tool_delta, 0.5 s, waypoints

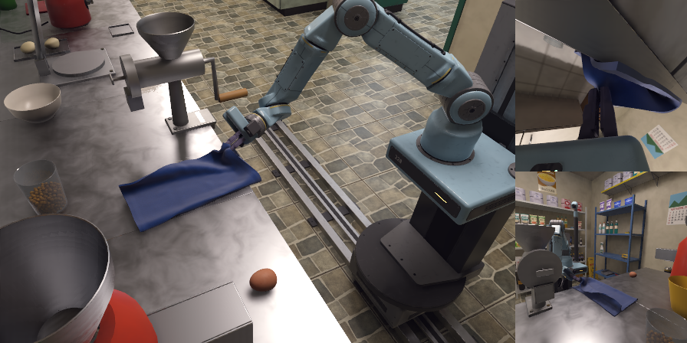R -76 669 830, -66 18 -73, 61 69 -39, 3. Base. Camera 711, 0 67 74, 100 0 0

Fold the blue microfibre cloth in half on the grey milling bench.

R520509485509491529497 B500500500
